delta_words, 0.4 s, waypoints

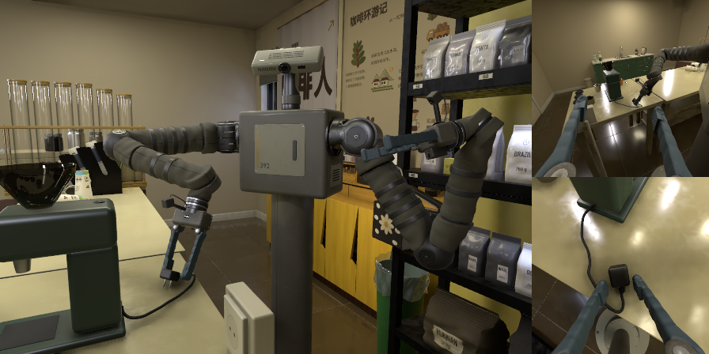R -229 357 852, -22 88 -41, -88 0 48, 49. L 252 41 788, -98 18 -11, -6 26 96, 124. Camera 386, 0 13 99, 100 0 0

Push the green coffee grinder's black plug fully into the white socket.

R down 6 near 2 tipaway 0 close 40 L right 0
